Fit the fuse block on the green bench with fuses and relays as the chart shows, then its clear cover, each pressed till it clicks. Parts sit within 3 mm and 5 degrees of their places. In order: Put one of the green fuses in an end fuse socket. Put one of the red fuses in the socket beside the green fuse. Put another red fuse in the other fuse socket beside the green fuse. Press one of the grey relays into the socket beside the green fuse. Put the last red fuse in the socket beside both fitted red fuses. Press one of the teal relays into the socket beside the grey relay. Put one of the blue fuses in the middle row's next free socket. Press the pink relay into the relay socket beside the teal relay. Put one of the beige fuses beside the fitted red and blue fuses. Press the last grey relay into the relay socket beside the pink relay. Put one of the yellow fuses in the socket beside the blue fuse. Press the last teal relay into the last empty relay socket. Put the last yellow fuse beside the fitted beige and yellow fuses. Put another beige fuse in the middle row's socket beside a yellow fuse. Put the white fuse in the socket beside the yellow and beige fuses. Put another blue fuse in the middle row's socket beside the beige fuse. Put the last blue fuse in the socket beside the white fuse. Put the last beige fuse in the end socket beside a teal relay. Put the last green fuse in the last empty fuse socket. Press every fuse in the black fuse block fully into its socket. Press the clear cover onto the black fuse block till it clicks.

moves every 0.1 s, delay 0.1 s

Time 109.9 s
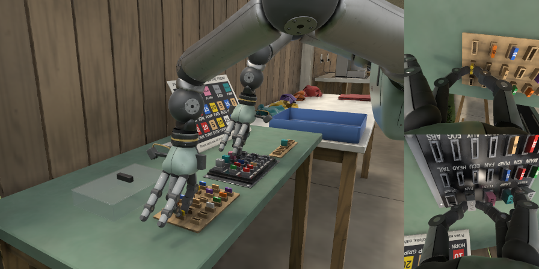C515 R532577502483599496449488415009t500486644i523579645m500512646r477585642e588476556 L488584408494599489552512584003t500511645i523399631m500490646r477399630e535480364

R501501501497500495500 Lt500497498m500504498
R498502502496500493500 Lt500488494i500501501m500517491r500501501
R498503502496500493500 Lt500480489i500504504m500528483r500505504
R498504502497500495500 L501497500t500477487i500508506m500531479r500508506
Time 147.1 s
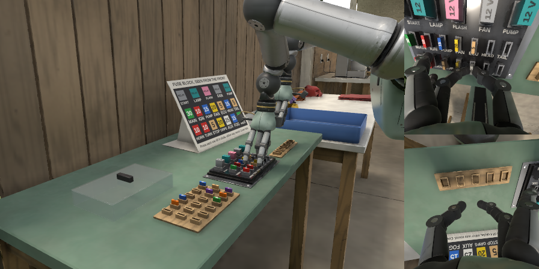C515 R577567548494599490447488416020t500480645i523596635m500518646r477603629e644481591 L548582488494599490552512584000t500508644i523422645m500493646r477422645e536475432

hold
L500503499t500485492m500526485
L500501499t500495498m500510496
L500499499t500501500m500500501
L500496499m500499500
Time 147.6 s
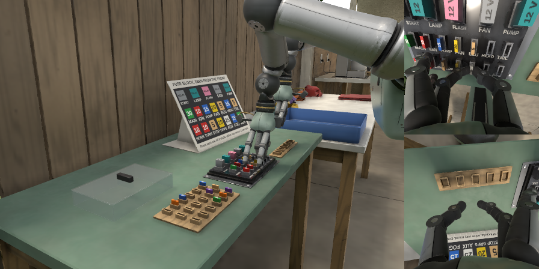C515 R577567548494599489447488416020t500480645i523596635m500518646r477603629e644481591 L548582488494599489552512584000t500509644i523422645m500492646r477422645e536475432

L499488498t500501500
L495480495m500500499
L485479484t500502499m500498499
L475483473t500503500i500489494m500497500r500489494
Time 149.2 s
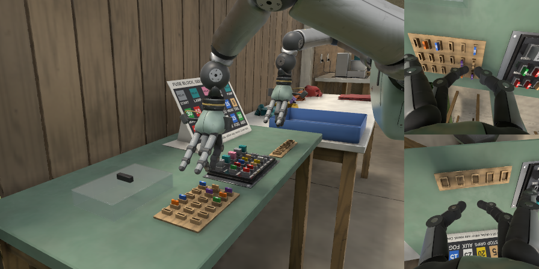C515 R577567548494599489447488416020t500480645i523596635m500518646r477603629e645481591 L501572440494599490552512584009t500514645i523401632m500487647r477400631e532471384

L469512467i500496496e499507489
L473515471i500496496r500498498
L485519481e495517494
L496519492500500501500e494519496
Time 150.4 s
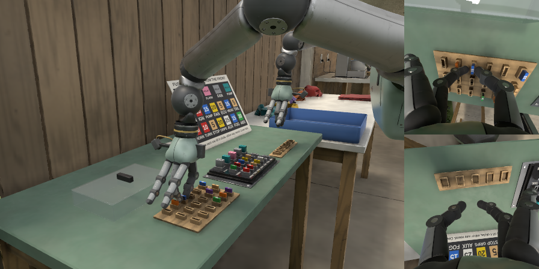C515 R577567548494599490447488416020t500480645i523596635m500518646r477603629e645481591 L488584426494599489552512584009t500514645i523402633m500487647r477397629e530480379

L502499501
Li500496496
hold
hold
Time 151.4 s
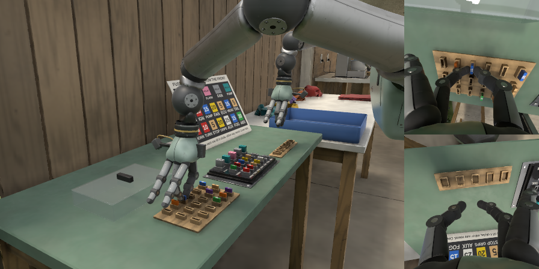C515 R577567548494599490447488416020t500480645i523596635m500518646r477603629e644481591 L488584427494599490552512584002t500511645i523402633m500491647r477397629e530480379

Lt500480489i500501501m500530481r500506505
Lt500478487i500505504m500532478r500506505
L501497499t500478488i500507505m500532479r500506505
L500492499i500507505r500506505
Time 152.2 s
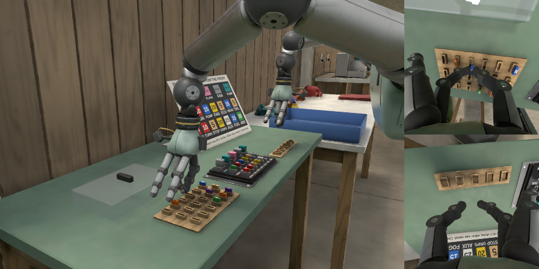C515 R577567547494599490447488416020t500480645i523596635m500518646r477603629e644481591 L490577430493599490552513584000t500509644i523411640m500493646r477411639e531476380

L531488541502500502500i500502501r500507504
L532491542501500502500r500507504
L532493541501500502500e499493529
L533494541502500502500i500502501r500504502e500493531
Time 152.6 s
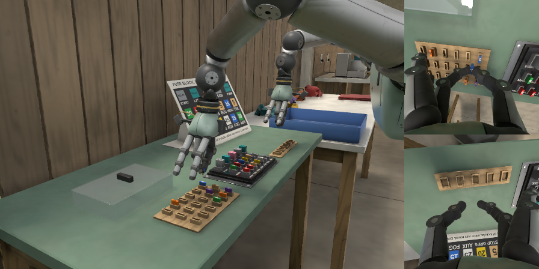C515 R577567548494599490447488416020t500480645i523596635m500518646r477603629e644481591 L504572448489599491552513585000t500509644i523414642m500493646r477418644e531472390

L533495541502500502500
L533497540502500502500
L533499541502500502500i500503501e505493539
L532500541e510488544
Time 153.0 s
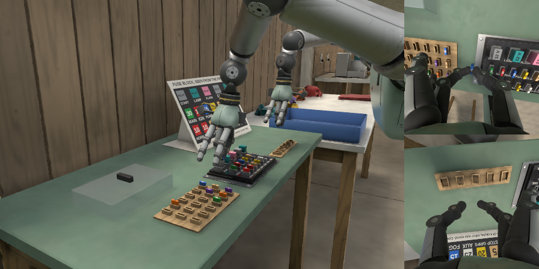C515 R577567548494599490447488416020t500480645i523596635m500518646r477603629e644481591 L518571466486599494551513585000t500509644i523416643m500493646r477421645e532470405

L533501541501500502500
L534503540502500502500i500504502r500501500
L533505538502501502500
L530506537502501502500
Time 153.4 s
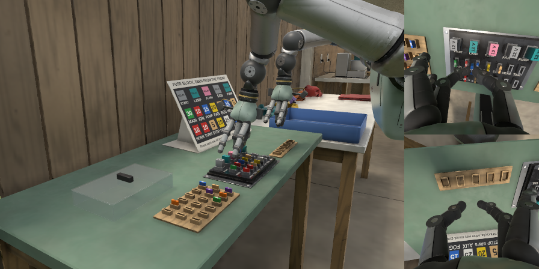C515 R577567548494599489447488416020t500480645i523596635m500518646r477603629e644481591 L531572482483598495551513585000t500509644i523419644m500493646r477422645e535468420

L526509532502500502500
L519511524
L511511515
L506510507
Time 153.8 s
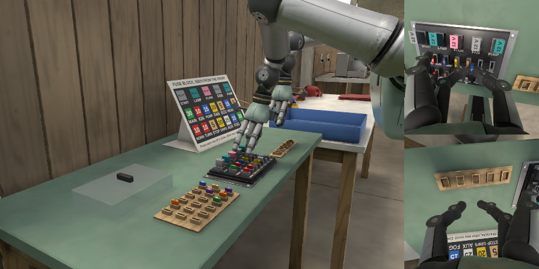C515 R577567548494599489447488416020t500480645i523596635m500518646r477603629e644481591 L542576498481598497551513585000t500509644i523422645m500493646r477422645e540473437

L503507501
L501503499
L500501499501500501500
hold
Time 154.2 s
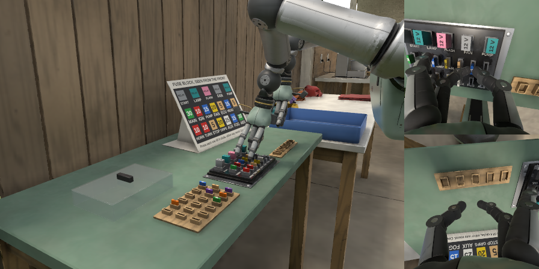C515 R577567548494599490447488416020t500480645i523596635m500518646r477603629e644481591 L543579499481598497551512585000t500509644i523422645m500493646r477422645e540474438

L501499499
hold
L501500499
L502502499
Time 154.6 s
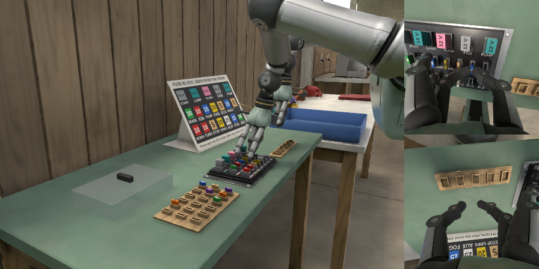C515 R577567548494599489447488416020t500480645i523596635m500518646r477603629e644481591 L543579499480598498551512585000t500509644i523422645m500493646r477422645e540474438

L502502498
L503501497
L504501496
L503501498499500497500
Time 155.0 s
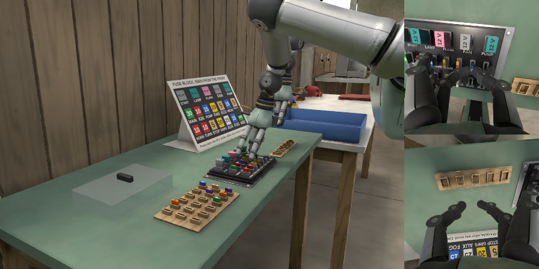C515 R577567548494599489447488416020t500480645i523596635m500518646r477603629e644481591 L544580499480598498550512585000t500509644i523422645m500493646r477422645e540475438

L500500499496500493500
L499501500494500491500
L499503501495500491500
L499504500496500494500
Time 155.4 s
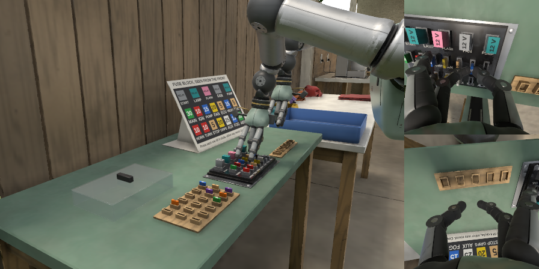C515 R577567548494599489447488416020t500480645i523596635m500518646r477603629e644481591 L543581499491599491552512585000t500509644i523422645m500493646r477422645e540477440

L499506500498501497500
L500507500
hold
hold
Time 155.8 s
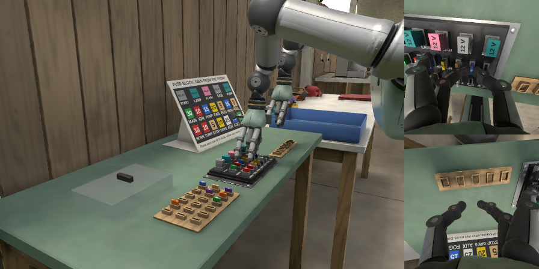C515 R577567548494599490447488416020t500480645i523596635m500518646r477603629e644481591 L543581499493599489552513584000t500509643i523422645m500493646r477422645e540478441

L501503499t500485492m500526485
L501501499t500495498m500510496
L500498499t500501500m500500501
L500496499m500499500
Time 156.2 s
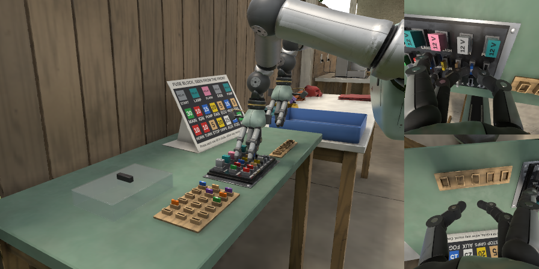C515 R577567548494599489447488416020t500480645i523596635m500518646r477603629e644481591 L543581499494599489553513584000t500510644i523422645m500492646r477422645e540477441

L500486498
L497477494t500500499m500500499
L487477480t500502500i500497499m500498500r500497499e497482480
L476483467i500487492m500497500r500487493
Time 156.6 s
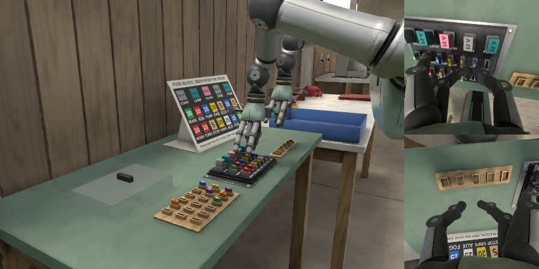C515 R577567548494599489447488416020t500480645i523596635m500518646r477603629e644481591 L540574496493599489553513584002t500510643i523421645m500491646r477422645e540472436

L469489459t500503501i500483489m500497500r500483491
L468494457t500503501i500483489r500484490
L467497457i500486491m500498500r500488491
L469499459r500495496
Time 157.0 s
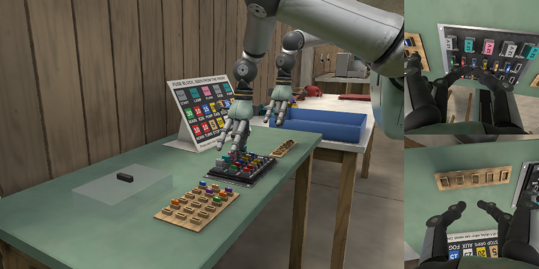C515 R577567548494599489447488416020t500480645i523596635m500518646r477603629e644481591 L526571478494599490553512584007t500513644i523402633m500488646r477405636e534469418

L469501459i500496496
L469503460i500498498
L468506459i500497497r500496497
L469508461i500497498r500496496
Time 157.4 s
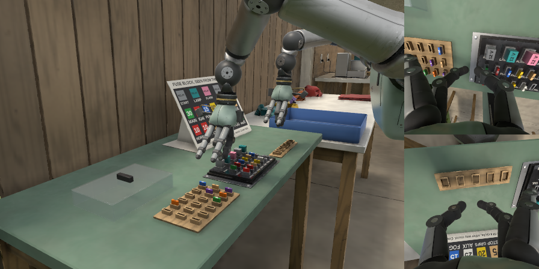C515 R577567548494599489447488416020t500480645i523596635m500518646r477603629e645481591 L512573461494599490553512584009t500514645i523401632m500487646r477401633e532470402

L471512464i500496496r500496496e497506478
L476516469i500497497e497507483
L485518480
L494519491
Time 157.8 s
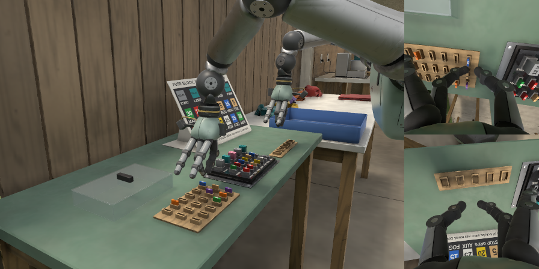C515 R577567548494599490447488416020t500480645i523596635m500518646r477603629e645481591 L501579448494599490553512584009t500514645i523397629m500487646r477398629e530473394

L499515498
L500509500
L501504499
L502501499
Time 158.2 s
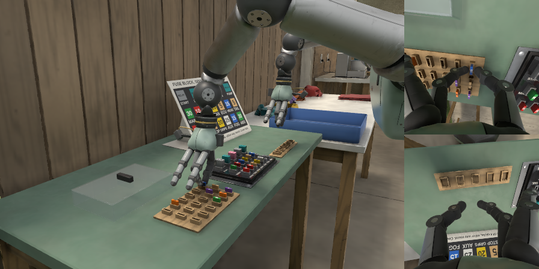C515 R577567548494599489447488416020t500480645i523596635m500518646r477603629e644481591 L500584448494599489553512584009t500514645i523397629m500487646r477398629e529476395

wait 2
Lt500499500m500501500
L500499499t500496500m500504500
hold
Lt500496500m500504500
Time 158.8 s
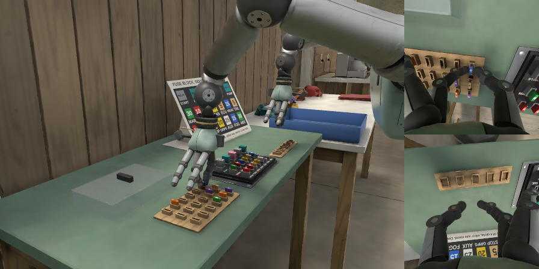C515 R577567548494599489447488416020t500480645i523596635m500518646r477603629e644481591 L500584448494599489553512584006t500512645i523397629m500489646r477398629e529476395

Lt500496500m500504500
Lt500497499i500501501m500505498
Lt500489495i500505504m500518491r500504503
Lt500481489i500506505m500529482r500506505
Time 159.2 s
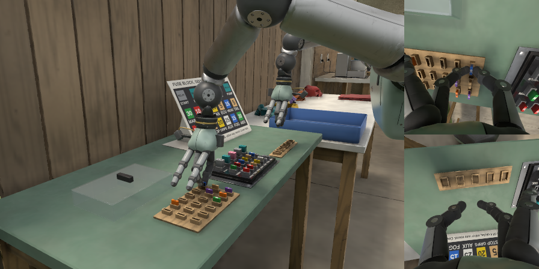C515 R577567548494599490447488416020t500480645i523596635m500518646r477603629e644481591 L500584448494599489553512584002t500510645i523397629m500490647r477398629e529476395

L501499499t500479487i500506505m500532479r500506505
L501495499t500478488i500506505m500532480r500506505
L502489499t500479489i500506505r500506505
L506482503t500480489i500507505r500507505
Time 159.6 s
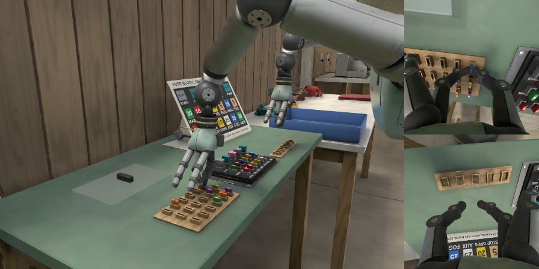C515 R577567548494599489447488416020t500480645i523596635m500518646r477603629e644481591 L500583447494599489553513584000t500508644i523404635m500492645r477404635e529475394

L511477509501500501500i500507504r500507504
L522478518501500502500i500507504r500507504
L531483525501500502500i500507504r500507504
L535487530502500502500i500507504r500507504
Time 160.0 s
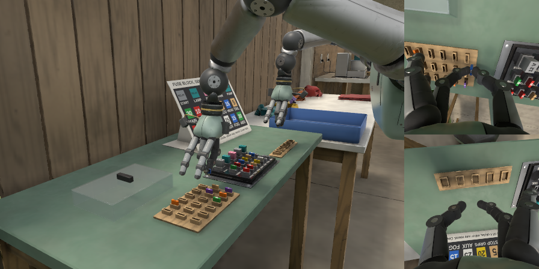C515 R577567548494599490447488416020t500480645i523596635m500518646r477603629e644481591 L507574453492599491552512584000t500508644i523413640m500492645r477413640e531470396

L536491532502500503500i500507504r500507504
L535494531i500506503r500507503e505493528
L536495531501500502500
L536497532502500503500
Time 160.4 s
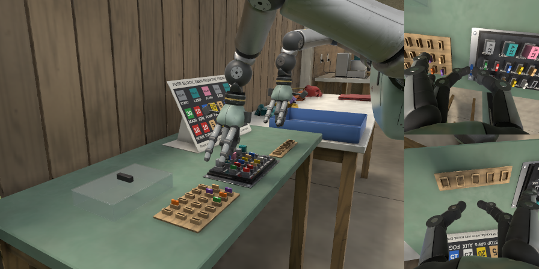C515 R577567548494599490447488416020t500480645i523596635m500518646r477603629e644481591 L523571467488599492552513585000t500508644i523420644m500492645r477421644e534467408

L535500532502500503500
L535502532502500502500
L535503531502500502500
L534506528502500502500
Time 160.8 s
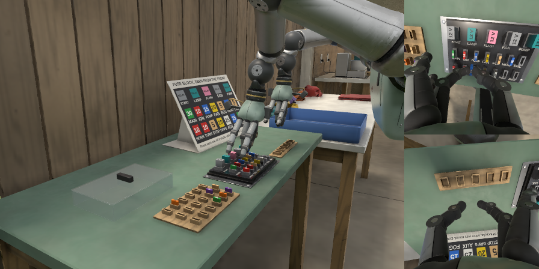C515 R577567548494599490447488416020t500480645i523596635m500518646r477603629e644481591 L538571482483598495551513585000t500508644i523421645m500492645r477423645e537467423

L532508525502500502500
L526510519
L518511513502500501500
L509511506
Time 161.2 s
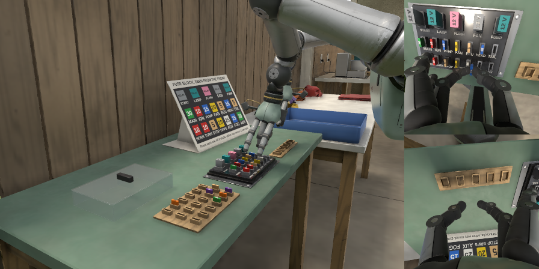C515 R577567548494599489447488416020t500480645i523596635m500518646r477603629e644481591 L551575493481598497551513585000t500508644i523421645m500492645r477423645e540470435

L504510501
L501506499
hold
hold
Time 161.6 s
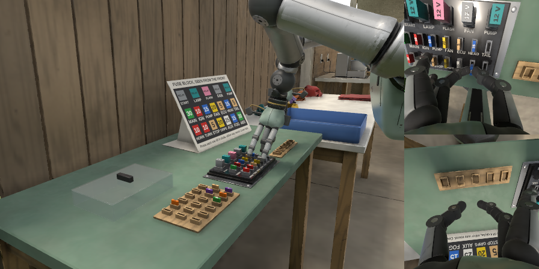C515 R577567548494599490447488416020t500480645i523596635m500518646r477603629e644481591 L552579494481598498551512585000t500508644i523421645m500492645r477423645e540472437

hold
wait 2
L500499498
hold
hold
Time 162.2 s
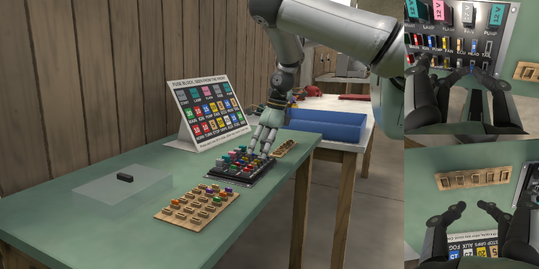C515 R577567548494599489447488416020t500480645i523596635m500518646r477603629e644481591 L552579494481598498551512585000t500508644i523421645m500492645r477423645e540472436

hold
L500502499
L500504500
L500503500
L501502499e502499503
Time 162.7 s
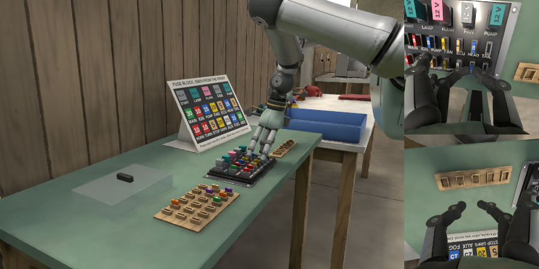C515 R577567548494599489447488416020t500480645i523596635m500518646r477603629e644481591 L552580494480598498551512585000t500508644i523421645m500492645r477423645e540473437

L503502497
L504501497499500500500
L502501498497500496500
L500501499495500491500
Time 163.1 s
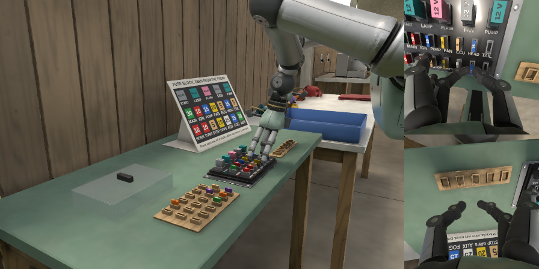C515 R577567548494599489447488416020t500480645i523596635m500518646r477603629e644481591 L552581494482598496551513585000t500508644i523421645m500492645r477423645e540473438

L498501500495500490500
L498503500496500492500
L499506500
L500508500499500499500
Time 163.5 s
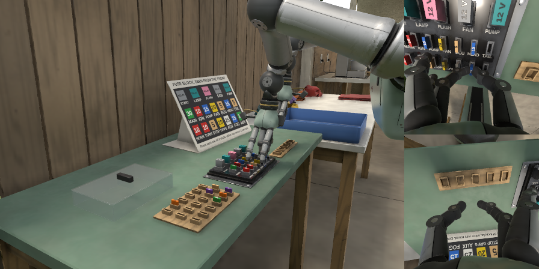C515 R577567548494599490447488416020t500480645i523596635m500518646r477603629e644481591 L552581494493599490552512585000t500508643i523421645m500492645r477423645e540475438

L500507499
hold
hold
L500503499t500490496m500518492
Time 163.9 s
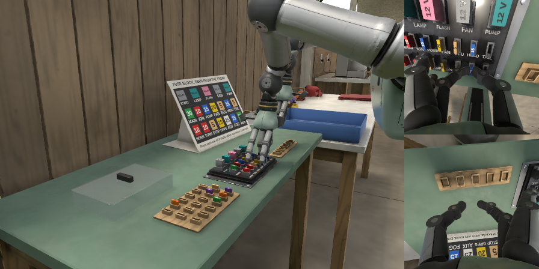C515 R577567548494599490447488416020t500480645i523596635m500518646r477603629e644481591 L551582494493599490552512585000t500508643i523421645m500492645r477423645e540475439

L500501499t500499500m500501500
L500499499t500501500m500499500
L500496498
L500488497t500501499
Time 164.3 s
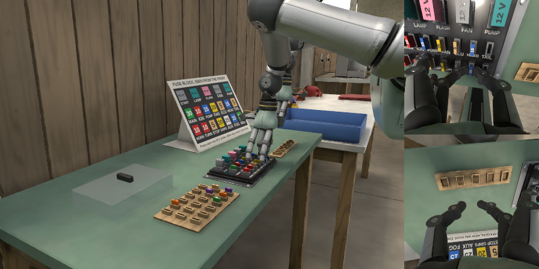C515 R577567548494599489447488416020t500480645i523596635m500518646r477603629e644481591 L551581494493599490552512584003t500510644i523421645m500489646r477423645e540475438

L497479494t500501499i500498499m500500499r500498499
L487478481t500502500i500496498m500499500r500495498
L476482469t500503501i500487492m500498501r500486493
L470489462t500504501i500484491m500498501r500485492
